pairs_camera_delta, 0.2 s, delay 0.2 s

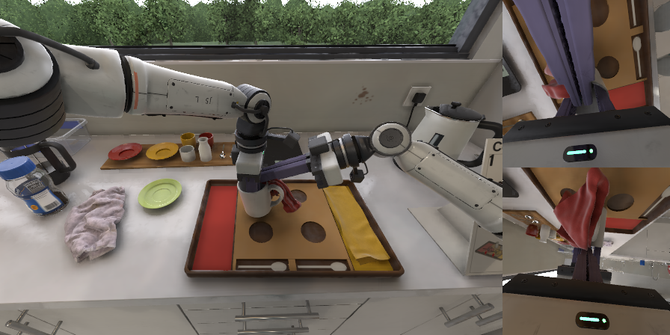R 31 18 477, -87 26 41, -17 62 -76, 2. L 8 82 531, 4 78 63, -15 63 -76, 36. Base. Head -3 39. Camera 466, 0 -78 -63

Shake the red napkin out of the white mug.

R: position x=-21 y=-7 z=-9 rotation rx=+0.6 ry=-2.9 rz=+2.5 grip=-2 | L: position x=+16 y=+8 z=-2 rotation rx=-0.2 ry=-0.9 rz=+1.9 grip=+34 | base forward=+0 left=+0 turn_left=+0.0
